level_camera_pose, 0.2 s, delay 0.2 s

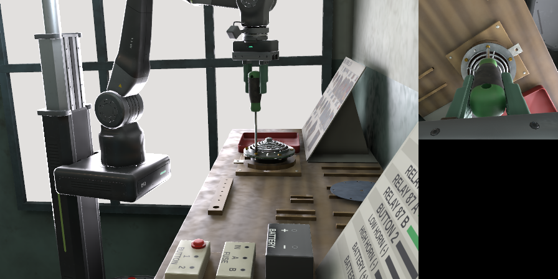R 114 154 1194, 0 100 0, -80 0 60, 31. Base. Camera 378, -1 23 97, 100 4 0
R528538549500600500420500560031 B500500500

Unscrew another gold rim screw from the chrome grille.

R528539549500600500401500515021
